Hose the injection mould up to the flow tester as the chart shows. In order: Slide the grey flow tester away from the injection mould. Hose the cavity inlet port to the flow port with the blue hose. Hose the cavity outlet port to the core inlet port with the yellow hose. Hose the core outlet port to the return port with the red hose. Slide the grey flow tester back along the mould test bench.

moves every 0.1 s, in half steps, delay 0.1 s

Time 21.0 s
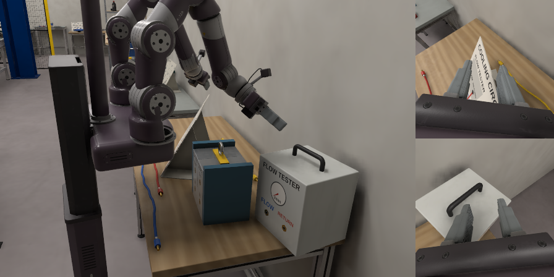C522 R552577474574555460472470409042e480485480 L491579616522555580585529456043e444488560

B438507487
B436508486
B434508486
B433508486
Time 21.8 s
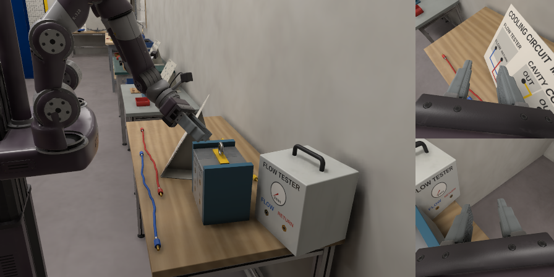C522 R494577450570554454465470411042e424486462 L445579596529555578581529449043e395488544

B452506489
B459505491
L506502501 B467504493
B475503495
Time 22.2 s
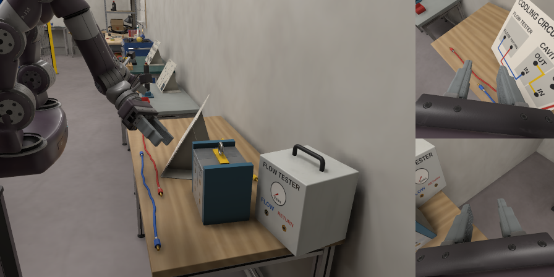C522 R470577441569554452462471412042e401486456 L426578589532555577580529447043e375488539

B484501497
hold
hold
hold
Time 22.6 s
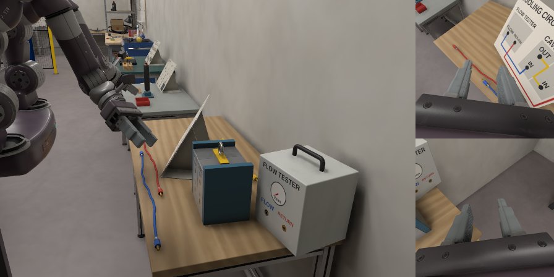C522 R462577438568554451461471413042e394486454 L420578587533555577579529446043e368488537

hold
hold
hold
hold
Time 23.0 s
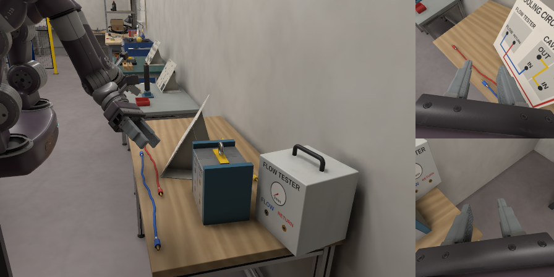C522 R464578439568555451461470413042e394486454 L422579587532555577579529446043e368488537

hold
hold
R499512504500504498500 L500512502500496498500
R498526508503510497500 L499528506499490496500
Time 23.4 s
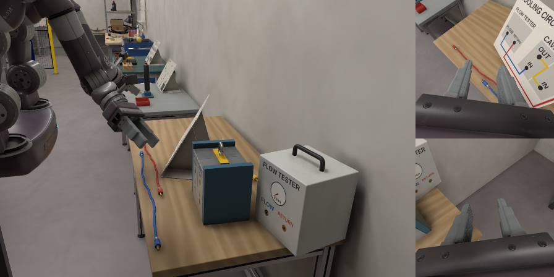C522 R464577439568555451461470413042e394486454 L421579587532555577579529446043e368488537

R499550514503520495500 L501552513499482494500
R497574520506528493500 L502576519498474491500
R498596526506534491500 L503592521498470489500
R497606528509538490500 L503600523498468489500
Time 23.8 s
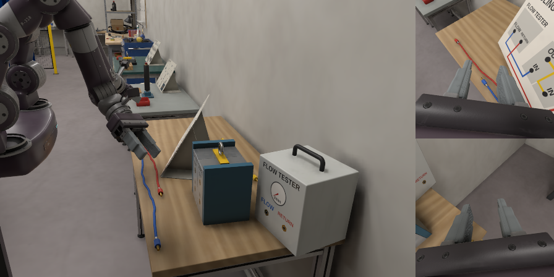C522 R463589441562554443448475419042e405494462 L422590590524555580587524457043e380496539

R495608530509538490500 L501606523497466487500
R493606529509538490500 L499608520497464485500
R491606529509538490500 L497610520499464485500
R493606529511538490500 L499608520499466487500
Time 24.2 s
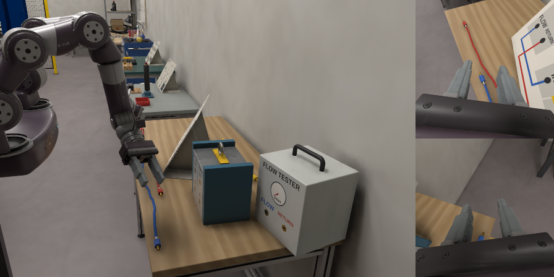C522 R463613448547553429424484437042e420516478 L423613595507554584597515481043e399517543

R493608531511540490500 L502606519497466487500
R495610532511540490500 L502604519497466487500
R495600528509534490500 L502594517497470487500
R494584523508528492500 L501584513496474489500
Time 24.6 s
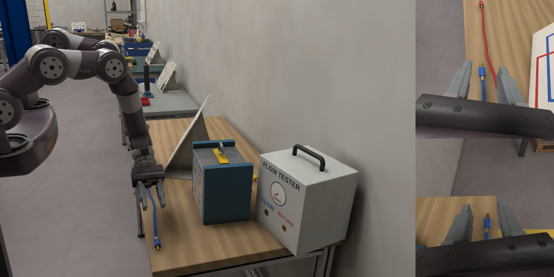C522 R462637455527555421407494464042e427541487 L424637600489555583599507508043e409540547

R496558518508520494500 L500560508498480491500
R498536510505512497500 L499536504499488494500
R499514504 L500516502
R498502500502500499500
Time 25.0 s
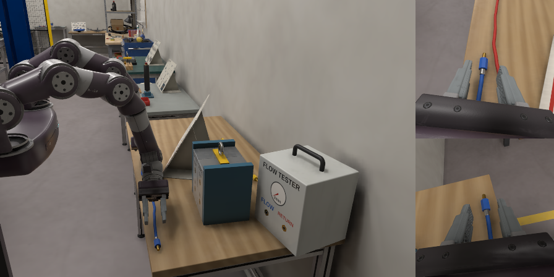C522 R462651460516557419402499480042e429556489 L424651603480557580597501524043e412555550

R500498500502500499500
hold
hold
L499498498
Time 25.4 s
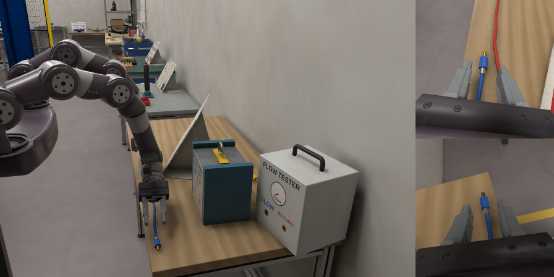C522 R462652460516557420402500481042e429557489 L424652603480557580597500524043e412555550

R499498498
L499496498
L499496498
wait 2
R500504492500498500497 L497504505500500500491
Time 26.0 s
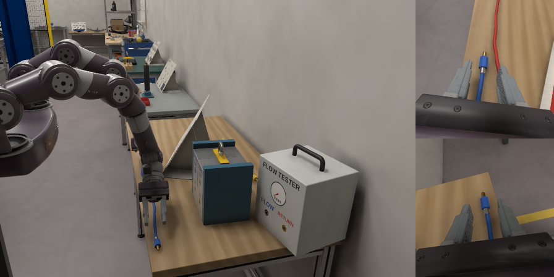C522 R462652460516557420402500481042e429556489 L424652603480557580597500524043e412555550

R502514482500496500500 L492512515
R507526471500494500500 L487522528500498500500
R509536463500492500500 L483530537
R506538466500492500500 L486532534
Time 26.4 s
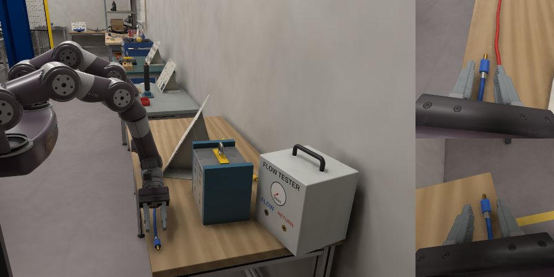C522 R463657455519557420403500477039e431559487 L423656608479557579597501525034e412558553

R504532476500494498500 L491530522500500498500
R501522486 L493520511
R499512494 L495510503
hold
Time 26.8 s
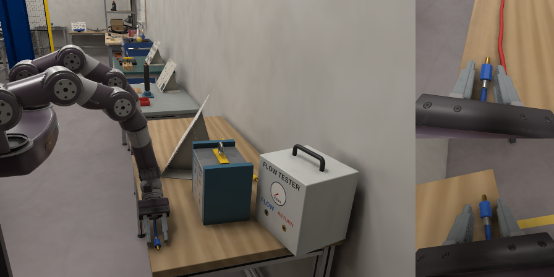C522 R464663451521557421403500474039e432565484 L421662612479557579597500525034e410565557

R499504498 L499502498
hold
R499504498501500502460 L499502498498500500466
hold
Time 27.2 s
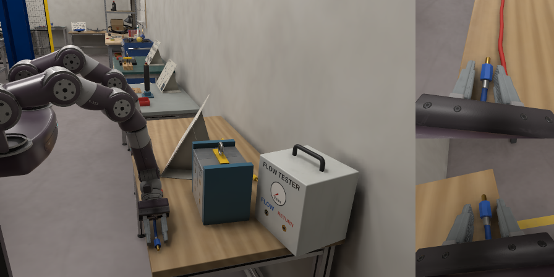C522 R464663451522557421403501474039e432566484 L421662612479557580597500525034e410565557

hold
hold
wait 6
R497492497 L498492500
R497478497 L498478500
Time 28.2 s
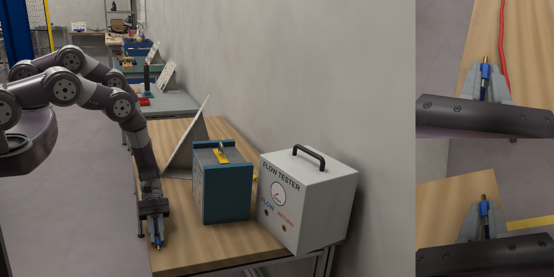C522 R464663451522557421404501474017e432566484 L421662612479557579597500525017e410565557

R500452498500498502500 L499450496500504502500
R500430498498494501500 L498426489501508504500
R499406494497486503500 L500406482501514506500
R500390490496476507500 L502392476500522508500
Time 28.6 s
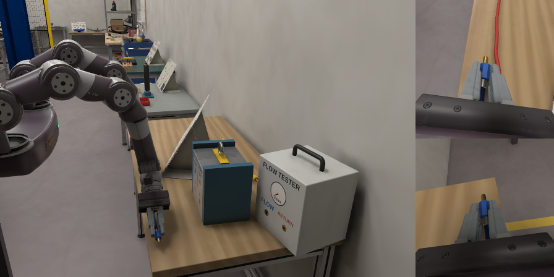C522 R465654451523557421404499471017e432556484 L421653611482558580598501522017e410555557

R499382485493470511500 L504384468501528513500
R499380485491466512500 L502380464503532515500
R501378486491464512500 L503378462501536515500
R501380486491464510500 L505382462501536515500
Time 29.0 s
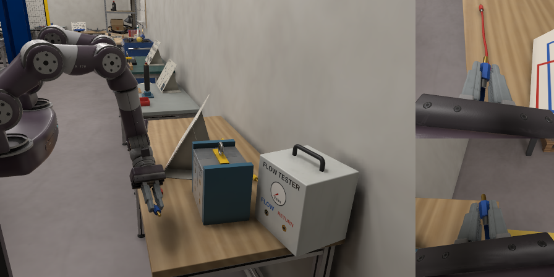C522 R465629449537557426414491450017e426530480 L422628605495557582600509501017e404531551

R501378486491464510500 L505380460501534515500
R501380486491464512500 L503380460501534515500
R501378488491462512500 L505380460501536515500
R499378487491462510500 L505382462501534513500
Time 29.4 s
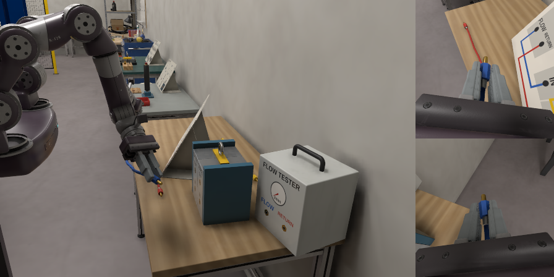C522 R465603446551557436432481429017e414506470 L423602596511557581595519474017e390507543

R499388487493466511500 L502390464501532513500
R500400490493470511500 L504400466501530513500
R499428494494480507500 L504428476500522508500
R501454496497488503500e471484483 L503454486501514506500e467470492
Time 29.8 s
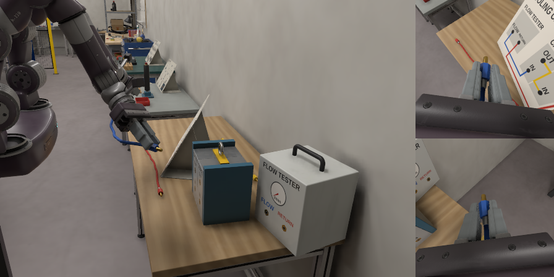C522 R465579444563559449455473415017e395487456 L423579588526558577583527451017e370489537

R502478499498494501500 L503478495
hold
R500498500
hold
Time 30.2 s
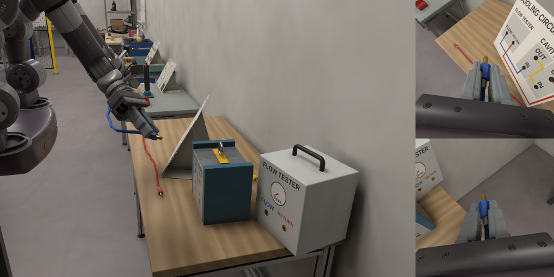C522 R465573443564559451461470413017e390484453 L424573586529559575579530446017e365485536

hold
hold
L496498499
R496500499
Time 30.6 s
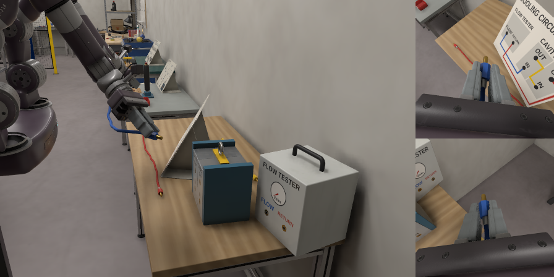C522 R465572443565559451461470413017e390484453 L424573586529559575579530447017e365485536

hold
R498498500
hold
hold
B501498500
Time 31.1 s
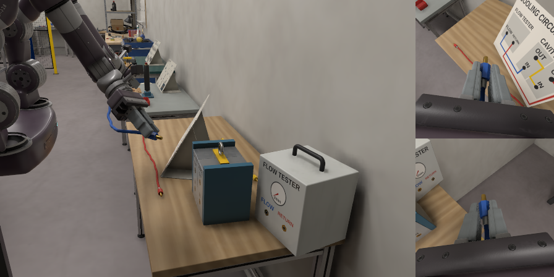C522 R465573443564559451461470413017e390484453 L424573586529559575579530446017e365485536

B502492500
B505482500
B508473500
B510465499
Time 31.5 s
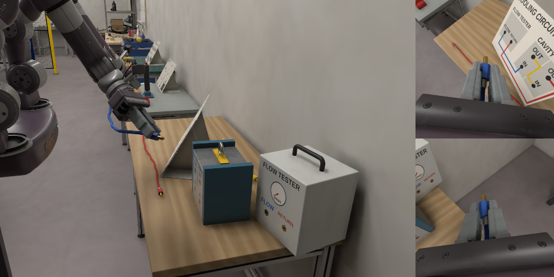C522 R467572440565558451461470413017e392484450 L426573583529559575579529446017e367485533

B512457499
B514449500
B515444500
B516441499
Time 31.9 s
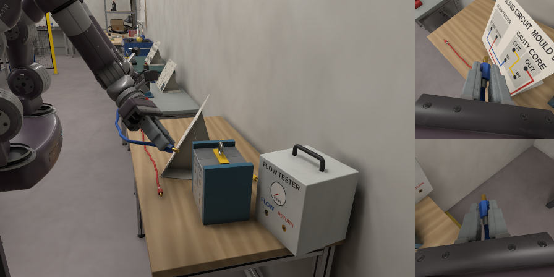C522 R478572421564559451461470413017e402484433 L438573564529559575579530446017e377485516

B518437499
B518435499
B518435500
B518435500
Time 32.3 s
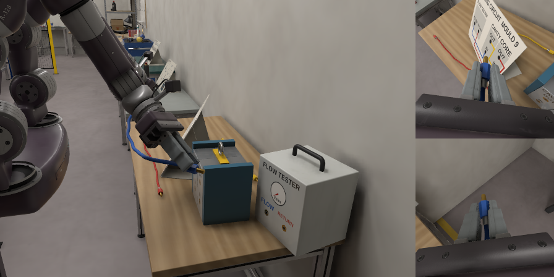C522 R493573395564559451461470413017e417484409 L453573539529559575579530446017e392485492

B517438499
B516441499
B515448499
L495500505 B513454500
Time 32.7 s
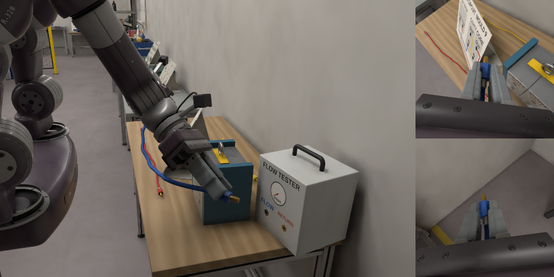C522 R508573371564559451461471413017e431484385 L468573514529559575579530446017e407485468

B511461500
B509468500
B506478500
B504487500
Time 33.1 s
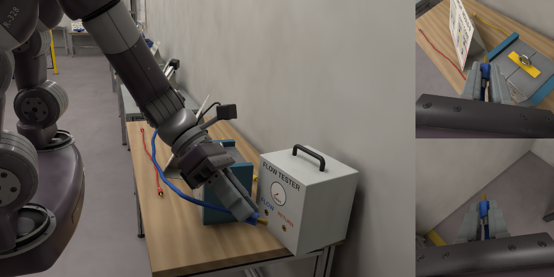C522 R517573356564559451460471413017e441484369 L477573500529559575579530446017e417485452

hold
hold
hold
hold
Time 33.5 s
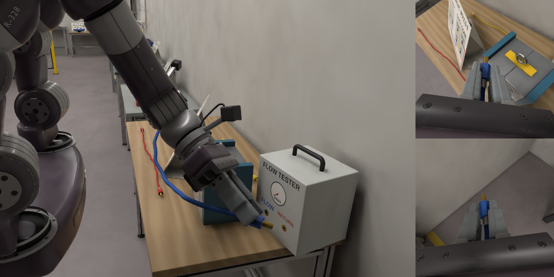C522 R518572356564559451460470413017e443484366 L477573499529559575579530446017e418485449

hold
R502510509502496500500 L499510498500504500500
R505520530502492499500 L497528503500508500500
R509538560504486499500 L497556512500516498500
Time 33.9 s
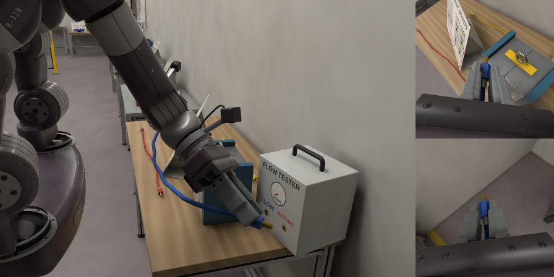C522 R518574357565559452462471412017e443484366 L477575499531559575578530444017e419486449

R514554583506480499500 L496582518500524498500
R518566599509476498500 L496600518500530498500
R519572605511474498500 L494612517500534498500
R518572607511474498500 L492614515500534498500
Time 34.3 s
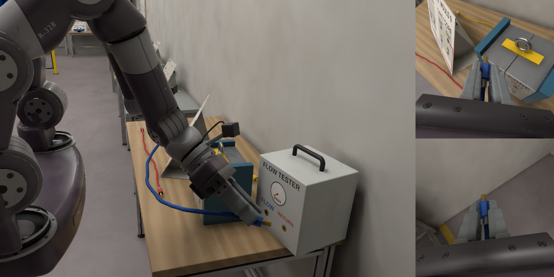C522 R522587376572560465475475406017e451491376 L478594503544558569566530432017e426495454

R516572606511472498500 L491610512500534498500
R516572606511472498500 L491608510499534498500
R516574608511472498500 L491610510499534498500
R516574608511472498500 L491610512501534496500
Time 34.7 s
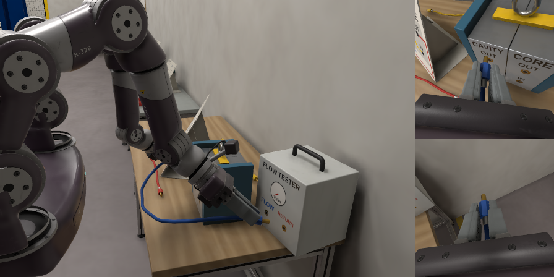C522 R526603400577561483492482402017e459504389 L477619506561557555548530417017e434515467

R515576612513472499500 L489614512501534496500
R515574612513472499500 L490606510500532498500
R516572608511470498500 L490590508500528498500
R514572606511470498500 L493564504500520498500
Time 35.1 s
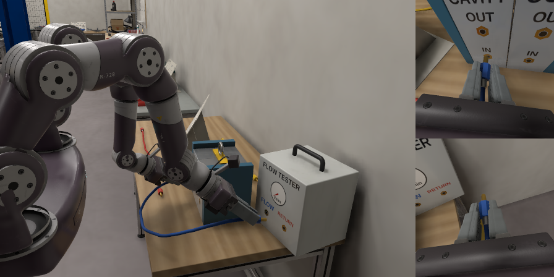C522 R530620424579561502512489401017e464520400 L476643510573555540527530408017e433540484

R513572606511472498500 L494536501500512500500
R513570604511474498500 L496514499
R513568602513474499500
R512564599510474500500
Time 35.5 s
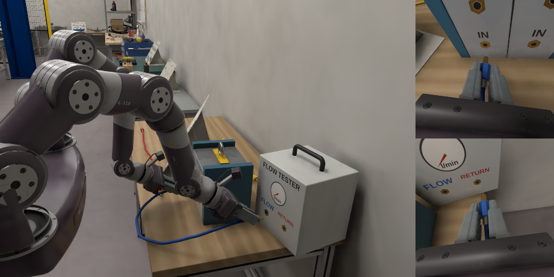C522 R533637448578559521530495405017e467539409 L476650511576555534520530407017e430550490

R510556589508476500500
R507542565508480500500
R503524540506488499500
R500508516502494499500
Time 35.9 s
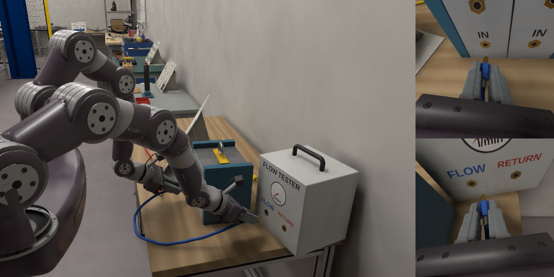C522 R535648465573558536544499410017e468557413 L476650511576555534520530407017e430550490

R500500502
R500496498
hold
hold
hold
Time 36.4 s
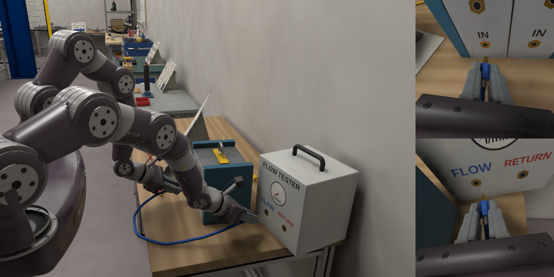C522 R536649467573557537546500411017e468560413 L476650511576555534520530407017e430550490

hold
R501496496 L501498496
hold
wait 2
R503498505 L503498503
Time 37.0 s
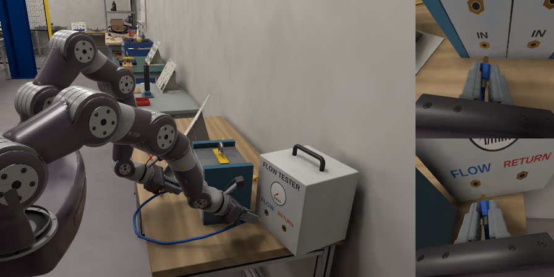C522 R536649466573557537546500411017e468560413 L476650510576555534520530407017e431550490

R506500512502500499500 L511500507
R509502516 L519502508500502500500
R512500521 L520504511
R512498517 L519502508
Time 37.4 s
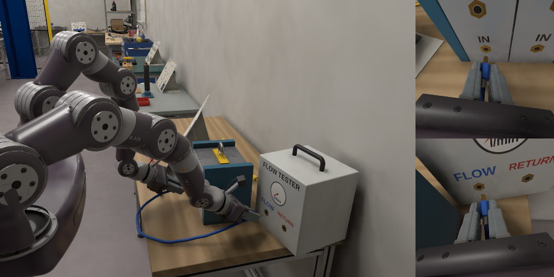C522 R538650470574556538545500411017e468562414 L479651513576555533520530407017e432551490

R514498511 L518498504
R513498505 L516498500
R514496503 L514498501
R512496503 L512496501
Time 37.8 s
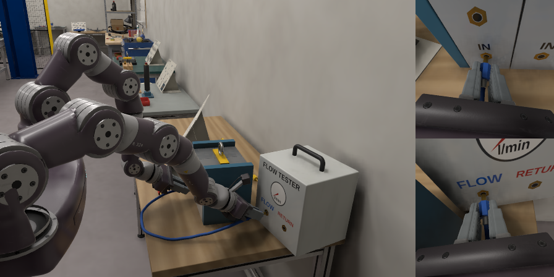C522 R541650473573556538545500411017e469566414 L483652514576555533520529406017e434552490

R509496504 L508496500
L506498499
hold
hold
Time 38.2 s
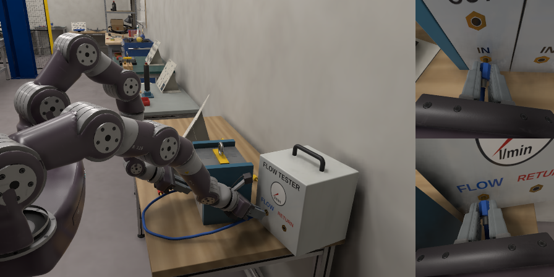C522 R542649473573557538545500411017e470567414 L484652514576555534520529407017e435552489

R510498502 L510498502
R515498506 L518498502
R521498509 L524498503
R522498509 L526498504
R526500510 L529498507
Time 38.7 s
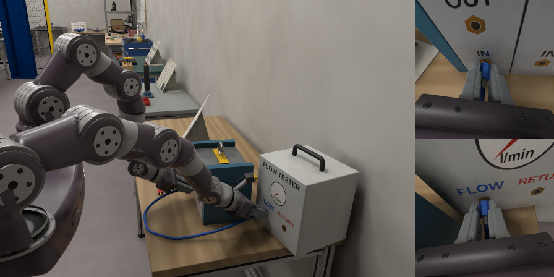C522 R544649474573557537545500411017e471569414 L486652514576556534520529407017e437552489

R528500513 L531498507
L529498507
R515498506 L518498504
R504498501 L506498501
